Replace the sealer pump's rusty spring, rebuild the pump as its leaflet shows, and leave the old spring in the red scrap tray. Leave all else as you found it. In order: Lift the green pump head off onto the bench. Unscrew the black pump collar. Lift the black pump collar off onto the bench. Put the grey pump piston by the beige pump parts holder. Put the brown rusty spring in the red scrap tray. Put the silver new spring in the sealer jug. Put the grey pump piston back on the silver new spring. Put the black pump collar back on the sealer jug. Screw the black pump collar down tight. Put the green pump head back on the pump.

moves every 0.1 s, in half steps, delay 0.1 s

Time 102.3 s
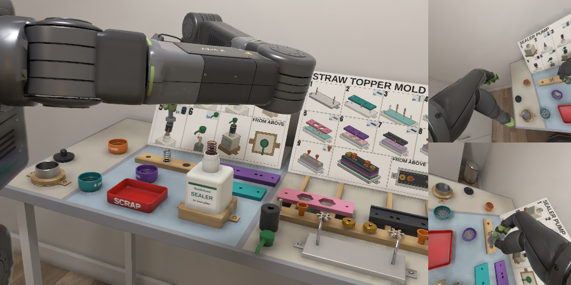C521 R475579513500600500444500583002t515538624i524555626m506556625r490543556l478542551e525539427 L421510506499600499498499400096t515512623i521394624m504394625r487393622l472396602e360509465

R457540561
R459540560
R457542561
R458544558
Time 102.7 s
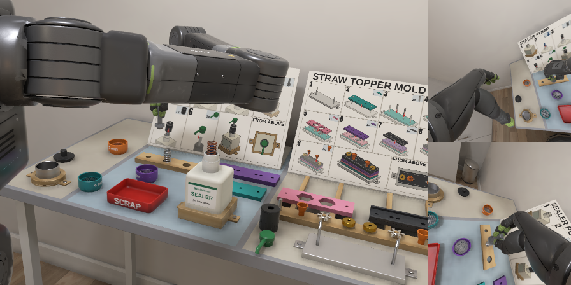C521 R466588525500600500444500583002t515538624i524554625m506556626r490543556l478542551e515543439 L421510505499600499498499400096t515512623i521394624m504394625r487393622l472396602e360509465

R461544554
R470546545
R476546535
R484544522
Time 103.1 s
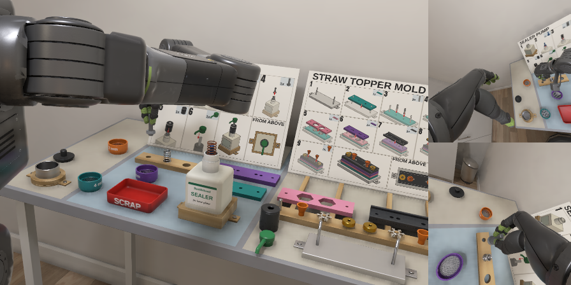C521 R460597536500600499444500583002t515538624i524554625m506556626r490543556l478542551e505547447 L421510506499600499498499400096t515512623i521394624m504394625r487393622l472396602e360509465

R491544509
R496546502t500508498i499496499m500494498
R498544496
R498526496
